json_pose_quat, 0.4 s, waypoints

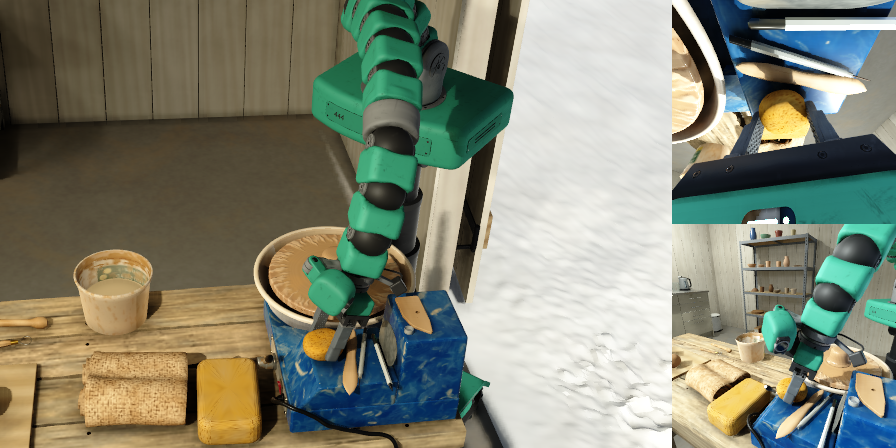R 695 250 139, 28 -15 -95, 53 85 2, 57. Camera 1834 923 1295, -71 -42 -57, -55 83 7
{"arm": {"position": [0.695, 0.250, 0.139], "rotation": [0.156, 0.273, 0.948, -0.035], "gripper": 0.057}}

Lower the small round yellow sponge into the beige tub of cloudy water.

{"arm": {"position": [0.695, 0.249, 0.147], "gripper": 0.056}}
